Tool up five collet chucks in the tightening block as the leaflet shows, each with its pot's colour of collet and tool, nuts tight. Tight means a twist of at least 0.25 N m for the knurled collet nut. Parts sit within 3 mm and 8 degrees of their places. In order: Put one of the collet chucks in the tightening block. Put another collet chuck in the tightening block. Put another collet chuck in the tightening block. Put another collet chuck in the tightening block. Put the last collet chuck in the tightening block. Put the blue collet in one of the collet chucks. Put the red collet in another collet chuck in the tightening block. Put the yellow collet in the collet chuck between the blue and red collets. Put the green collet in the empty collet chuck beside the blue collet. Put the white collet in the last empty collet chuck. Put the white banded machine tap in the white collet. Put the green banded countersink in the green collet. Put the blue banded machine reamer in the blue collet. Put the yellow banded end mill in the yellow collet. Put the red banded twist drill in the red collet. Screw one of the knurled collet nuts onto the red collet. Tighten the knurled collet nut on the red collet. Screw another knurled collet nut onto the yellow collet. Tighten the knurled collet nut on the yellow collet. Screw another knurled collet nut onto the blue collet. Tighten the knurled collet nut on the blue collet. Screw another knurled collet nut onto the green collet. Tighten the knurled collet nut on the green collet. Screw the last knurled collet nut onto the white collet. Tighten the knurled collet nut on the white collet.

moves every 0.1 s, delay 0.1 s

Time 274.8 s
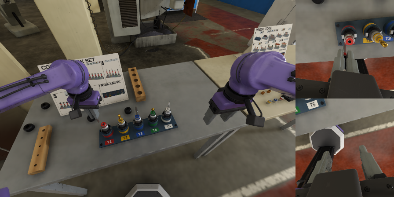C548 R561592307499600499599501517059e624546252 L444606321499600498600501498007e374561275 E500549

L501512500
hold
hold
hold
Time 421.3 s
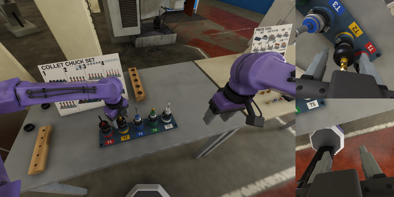C548 R561593307499600499599501517059e624546252 L466625325500600500445500417065e392550291 E500549

L500500500500476500500
L500500500500488500500
hold
hold
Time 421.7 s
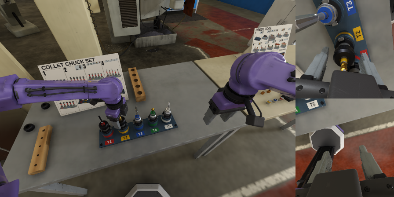C548 R561593307499600499599501517059e624546252 L467625326500600500474500404065e393547291 E500549

hold
hold
hold
L501500499500500500496
hold
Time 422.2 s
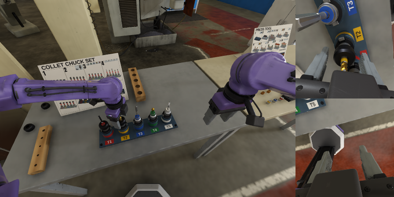C548 R561593307499600499599501517059e624546252 L466625326500600500475500403064e393547290 E500549

L501500499500500500496
L500500500
L499500501500500500496
hold
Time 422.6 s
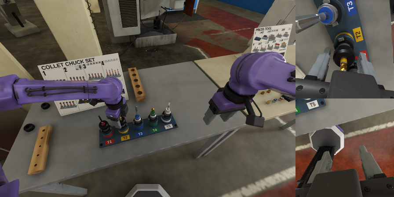C548 R561593307499600499599501517059e624546252 L467625325500600500475500403052e393547291 E500549

L499500500500500500496
hold
L500499500500500500496
hold
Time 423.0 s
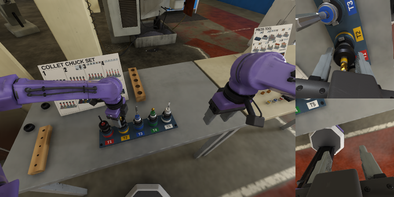C548 R561593307499600499599501517059e624546252 L467625326500600500475500403049e393547290 E500549

L500499500500500500496
L500500500
L500500500500500500496
hold
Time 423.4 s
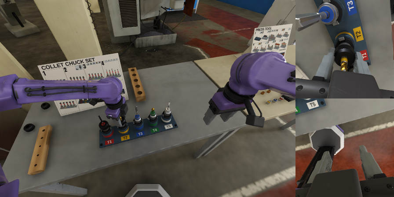C548 R561593307499600499599501517059e624546252 L467625326500600500475500403041e393547290 E500549

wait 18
L500500500500509500500
L500500500500525500500
L500500500500540500500
L500500500500550500500
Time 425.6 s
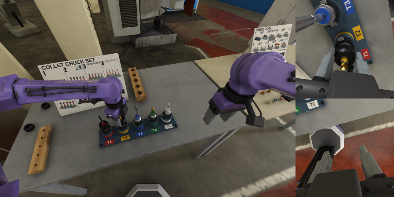C548 R561593307499600499599501517059e624546252 L466625326500600500462500407041e393547291 E500549

L500500500500554500500
L500500500500555500500
L500500500500556500500
L500500499500556500500
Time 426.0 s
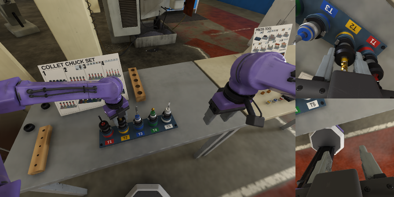C548 R561592307499600499599501517059e624546252 L466625325500600500418500442041e392550291 E500549

L500500499500556500500
L500500499500556500500
L500500499500556500500
L500500500500556500500
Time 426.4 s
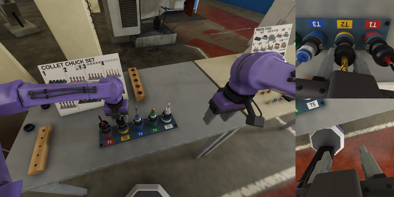C548 R561593307499600499599501517059e624546252 L466625325500600500400500499041e391554292 E500549

L500500500500556500500
L500500500500556500500
L500500500500556500500
L500500500500555500500
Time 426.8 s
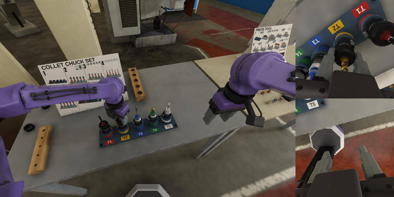C548 R561593307499600499599501517059e624546252 L465625325500600500413500549041e391557293 E500549

L500500500500555500500
L500500500499556500500
L500500500499550500500
L500500500499541500500
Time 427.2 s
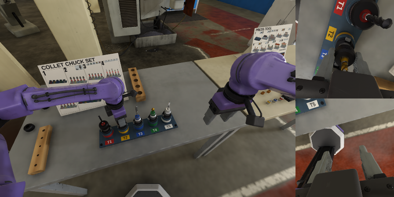C548 R561593307499600499599501517059e624546252 L465625326500600500462500592041e390560293 E500549

L500500500500531500500
L500500499500525500500
L500500499500522500500
L500500499499521500500
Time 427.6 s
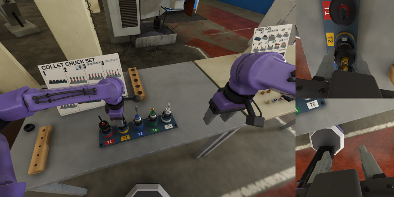C548 R561593307499600499599501517059e624546252 L465625326500600500493500600041e390562293 E500549

L500500499499521500500
L500500499499521500500
L500500499499517500500
L500500500500511499500
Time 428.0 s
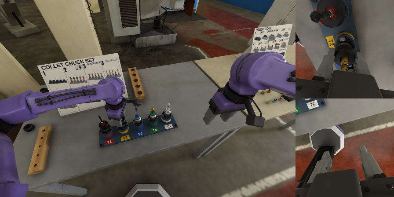C548 R561593307499600499599501517059e624546252 L465625326500600499519501598041e389568293 E500549

hold
hold
hold
hold
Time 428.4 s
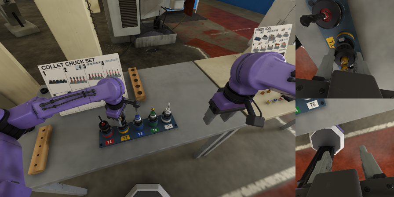C548 R561593307499600499599501517059e624546252 L465625326500600499526501597041e389577294 E500549

hold
L500500500500500500524
hold
hold
